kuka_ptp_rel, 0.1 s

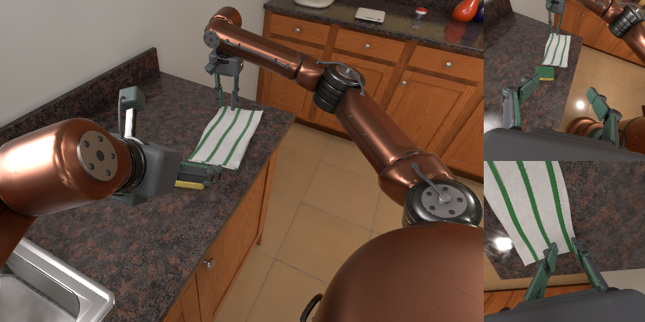R joints 82 71 -55 62 84 -102 -91, 697 -583 950, 0 -6 -100, 99 16 -1, 35. L joints 122 60 -92 102 -39 40 -32, 525 -114 1139, 9 -75 -66, -99 -11 -1, 110. Torso joints 274. Camera 282 189 1511, 29 -66 -69, -89 -45 5

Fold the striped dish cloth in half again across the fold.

R: PTP_REL {A1 0.03, A2 0.11, A3 -0.91, A4 -1.06, A5 0.06, A6 1.06, A7 -1.29}
R: GRIP(37.2)
L: PTP_REL {A1 -0.17, A2 -0.07, A3 -0.06, A4 0.03, A5 -0.06, A6 -0.14, A7 -0.06}
L: GRIP(110.8)
SET_torso({t1 1.5})
